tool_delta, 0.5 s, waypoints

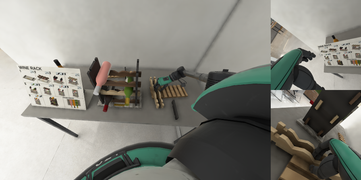R 198 620 496, -19 98 -2, -98 -19 -9, 19, tips 15 30 125, 23 64 125, 6 64 125, -10 40 66, -22 39 60. L -531 90 184, 0 100 0, 45 0 -89, 96, tips 15 12 123, 21 -106 124, 4 -106 125, -13 -107 122, -28 -104 102. Base. Head -27 50. Camera 657, 1 78 62, 100 -1 0

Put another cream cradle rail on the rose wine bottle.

R499500501500500500490t500506500i500496500m500495500r500500500l500500500 L500500500 E501500
